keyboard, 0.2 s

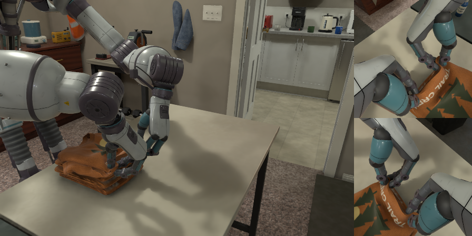R -163 420 664, -50 81 30, 87 49 11, 0, tips 20 49 152, 33 67 155, 6 71 155. L -112 420 769, -55 81 20, -45 -48 75, 0, tips 24 -52 152, 31 -72 155, 6 -67 152. Base. Camera 515, 1 39 92, 100 -1 0

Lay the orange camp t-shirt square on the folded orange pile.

R> d1 r1 s1 z6 thumb -1 -13 4 index 0 10 2 middle 0 5 1 L> d2 r1 z8 thumb -2 14 4 index 0 -9 3 middle 0 -5 2
